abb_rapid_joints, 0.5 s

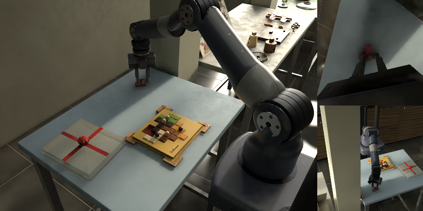R joints 16 65 46 0 69 -151, 655 -175 27, 0 0 -100, -71 -71 0, 32. Torso joints 517. Base. Camera 2 622 660, 46 -65 -60, -81 -58 0
MoveAbsJ [16.4,65.3,46.2,-0.1,68.6,-151.3], vmax, fine, tool0;
g_MoveTo 31.8;
Set_torso [517.3];
Set_base [0.0,0.0,0.0];

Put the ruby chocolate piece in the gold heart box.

MoveAbsJ [16.4,65.1,46.7,-0.1,68.4,-151.3], vmax, fine, tool0;
g_MoveTo 28.5;
Set_base [-0.1,0.0,0.0];
